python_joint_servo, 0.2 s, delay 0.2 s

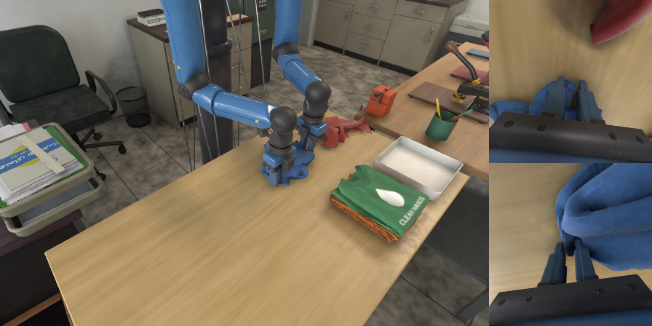R joints -13 -5 100 0 -95 14, 395 -141 15, 1 0 -100, 1 100 0, 18. L joints -30 -5 100 0 -95 -60, 359 53 15, 0 -1 -100, 100 -1 0, 21. Torso joints 747. Base. Camera 794 -646 650, -55 50 -66, 67 74 0
right.servo_j([-0.230, -0.092, 1.752, 0.000, -1.651, 0.236])
right.gripper.move(0.018)
left.servo_j([-0.522, -0.088, 1.747, 0.008, -1.662, -1.055])
left.gripper.move(0.021)
torso.move(0.747)
base.move(0.000, 0.000, 0.000)

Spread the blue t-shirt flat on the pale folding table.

right.servo_j([-0.217, -0.094, 1.746, -0.004, -1.650, 0.222])
right.gripper.move(0.004)
left.servo_j([-0.516, -0.078, 1.731, 0.005, -1.655, -1.062])
left.gripper.move(0.000)
